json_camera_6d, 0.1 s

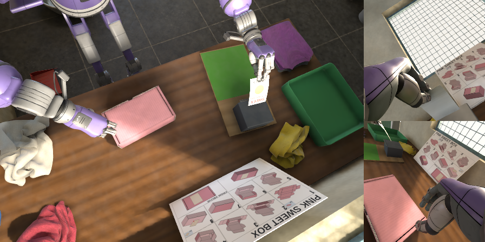R -251 8 669, 1 12 99, 87 50 -7, 30, tips 15 24 124, 24 69 125, 6 69 125, -10 41 66. L 286 -158 738, 19 91 37, -25 -32 91, 0, tips 15 -38 124, 23 -48 125, 7 -49 125, -10 -41 61. Base. Camera 843, 8 -27 -96
{"right": {"position": [-0.251, 0.008, 0.669], "rotation": [0.501, -0.860, 0.100, 0.865, 0.497, -0.066], "gripper": 0.030, "thumb": [0.015, 0.024, 0.124], "index": [0.024, 0.069, 0.125], "middle": [0.006, 0.069, 0.125], "ring": [-0.010, 0.041, 0.066]}, "left": {"position": [0.286, -0.158, 0.738], "rotation": [-0.951, 0.262, -0.165, -0.247, -0.323, 0.914], "gripper": 0.000, "thumb": [0.015, -0.038, 0.124], "index": [0.023, -0.048, 0.125], "middle": [0.007, -0.049, 0.125], "ring": [-0.010, -0.041, 0.061]}, "base": [0.000, 0.000, 0.000]}

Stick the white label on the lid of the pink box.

{"right": {"position": [-0.251, 0.008, 0.669], "rotation": [0.501, -0.860, 0.101, 0.865, 0.497, -0.066], "gripper": 0.030, "thumb": [0.015, 0.024, 0.124], "index": [0.024, 0.069, 0.125], "middle": [0.006, 0.069, 0.125], "ring": [-0.010, 0.041, 0.066]}, "left": {"position": [0.287, -0.159, 0.734], "rotation": [-0.951, 0.261, -0.165, -0.247, -0.321, 0.914], "gripper": 0.000, "thumb": [0.017, -0.056, 0.117], "index": [0.021, -0.040, 0.121], "middle": [0.006, -0.041, 0.121], "ring": [-0.010, -0.041, 0.061]}, "base": [0.000, 0.000, 0.000]}
